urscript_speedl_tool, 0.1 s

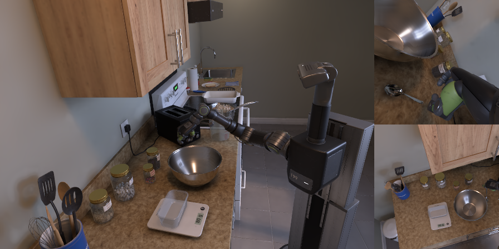R -63 653 1202, -17 97 17, -84 -6 -54, 15, tips 19 30 97, 21 71 98, 6 50 71, -12 46 64, -26 44 58. Camera 756, -3 41 91, 100 7 0

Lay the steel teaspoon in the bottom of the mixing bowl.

speedl(in_tool([0.030, -0.018, 0.178, 0.20, 0.24, -0.03]), a=5)
rq_move(210)
set_thumb([0.000, 0.000, 0.000])
set_index([0.000, 0.000, 0.000])
set_middle([0.000, 0.000, 0.000])
set_ring([0.000, 0.000, 0.000])
set_little([0.000, 0.000, 0.000])
